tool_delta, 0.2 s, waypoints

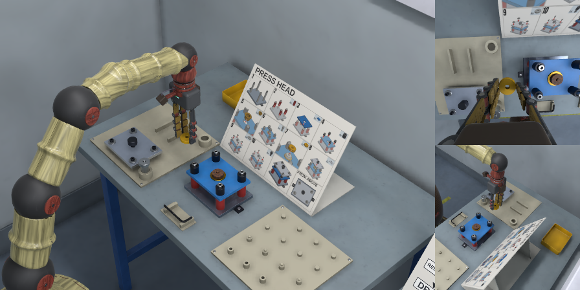R -110 1337 1611, 0 100 -1, 64 -1 -77, 41. Base. Camera 1470, -1 65 76, 100 1 0

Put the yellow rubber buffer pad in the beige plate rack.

R502463534501500500496 B500500500
